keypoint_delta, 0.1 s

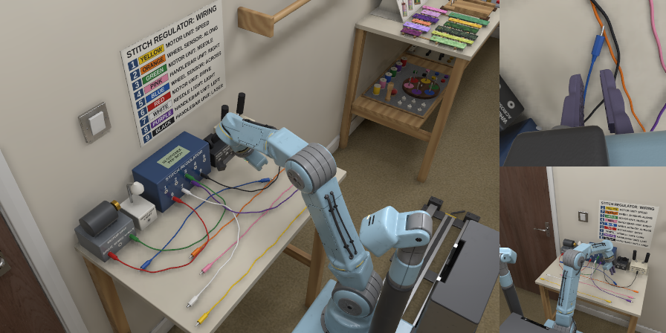R 6 1004 1117, 31 91 26, 63 0 -78, 18. Base. Camera 1939, 0 67 74, 100 1 0

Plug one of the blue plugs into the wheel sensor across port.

R500508508513501490504501483 B500500500
